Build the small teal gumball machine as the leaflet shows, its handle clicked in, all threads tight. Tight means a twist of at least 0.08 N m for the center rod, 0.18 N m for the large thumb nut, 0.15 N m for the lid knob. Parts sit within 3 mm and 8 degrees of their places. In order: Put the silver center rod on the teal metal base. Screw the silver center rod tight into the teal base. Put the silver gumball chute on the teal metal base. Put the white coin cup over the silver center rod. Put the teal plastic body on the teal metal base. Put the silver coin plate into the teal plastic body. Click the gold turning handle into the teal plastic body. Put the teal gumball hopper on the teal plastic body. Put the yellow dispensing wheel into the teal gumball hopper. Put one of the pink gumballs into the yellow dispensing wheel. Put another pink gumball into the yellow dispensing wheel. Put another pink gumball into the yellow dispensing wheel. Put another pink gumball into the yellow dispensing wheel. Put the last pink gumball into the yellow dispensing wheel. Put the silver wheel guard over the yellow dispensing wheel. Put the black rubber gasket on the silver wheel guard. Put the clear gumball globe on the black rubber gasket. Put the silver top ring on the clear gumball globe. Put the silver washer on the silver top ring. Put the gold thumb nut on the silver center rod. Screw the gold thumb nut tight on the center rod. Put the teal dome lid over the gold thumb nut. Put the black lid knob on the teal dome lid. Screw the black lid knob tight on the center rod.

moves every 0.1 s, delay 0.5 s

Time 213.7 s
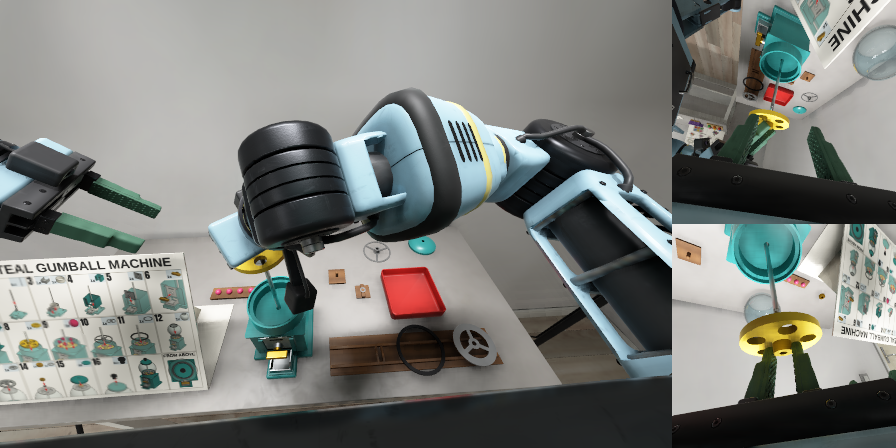C542 R469564311455575549427500432020e565535313 L437553307565574516476500597059e358536239

hold
R500501500
R500502500
R500502500
R500502500
R500503500
R500503500
R500503500
R500503500
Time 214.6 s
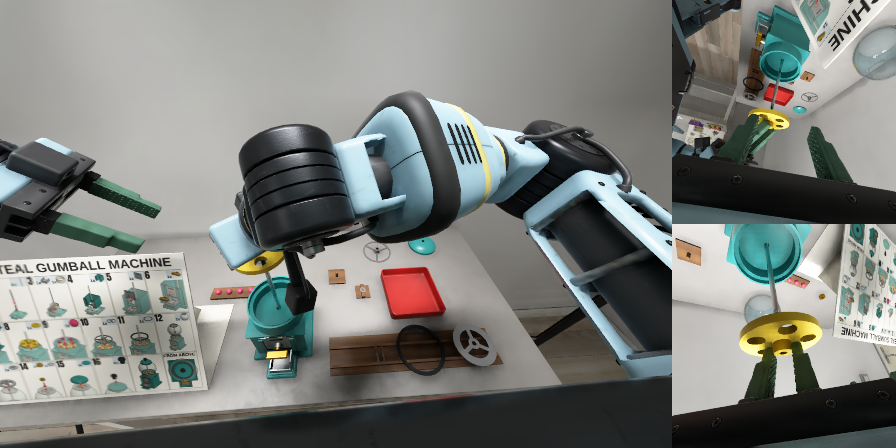C542 R469565311455575549427500432020e565535313 L437553307565574516476500597059e358536239

R500502500
R500501500
R500501500
hold
hold
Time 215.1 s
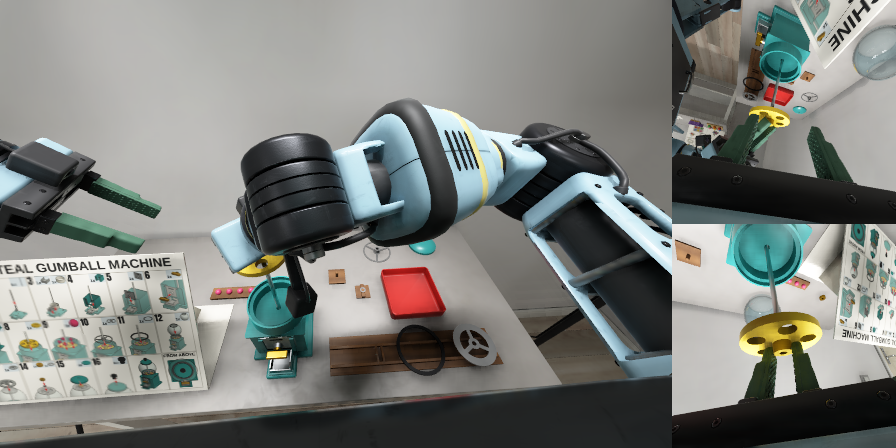C542 R469566311455575549427500432020e565536314 L437553307565574516476500597059e358536239

hold
R500501500
R500503500
R500504500
R500505500
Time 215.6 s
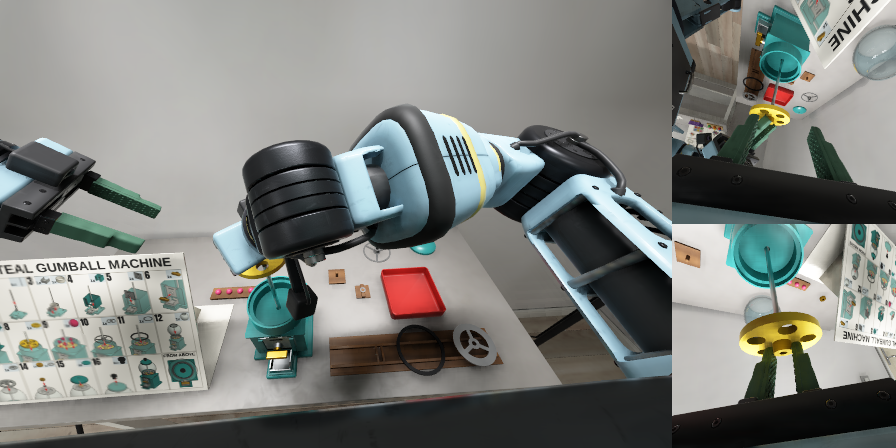C542 R469567311455575549427500432020e565537314 L437553307565574516476500597059e358536239

R500508500
R500509500
R500509500
R500509500
R501509500
R501509500
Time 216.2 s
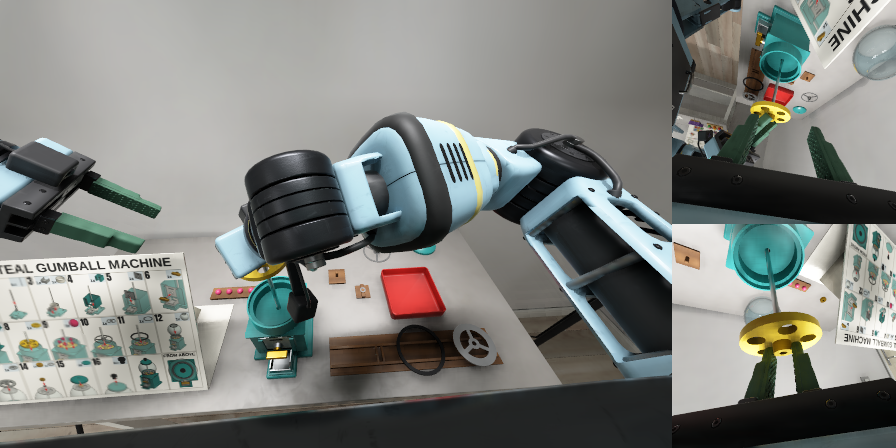C542 R469570311455575549427500432020e565538314 L437553307565574516476500597059e358536239

R500509500
R500509500
R500510499
R500511499
R500512500
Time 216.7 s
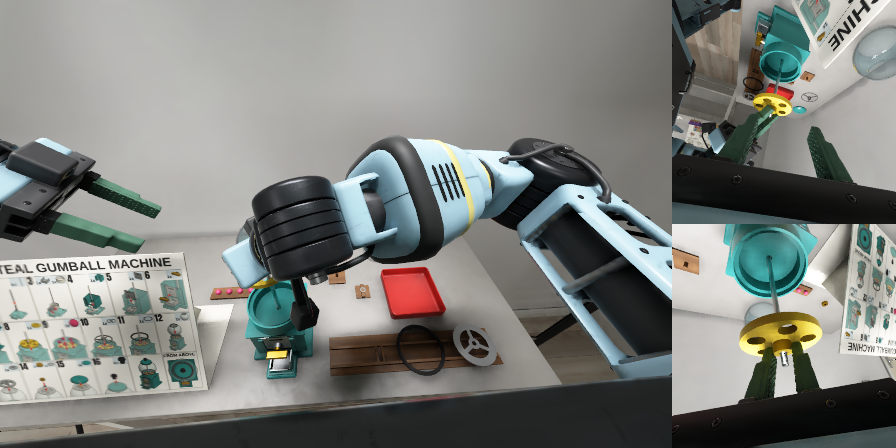C542 R469575312455575549427500432020e565541314 L437553307565574516476500597059e358536239

R500514500
R501515500
R500515500
R500515500e500513500
R500516499
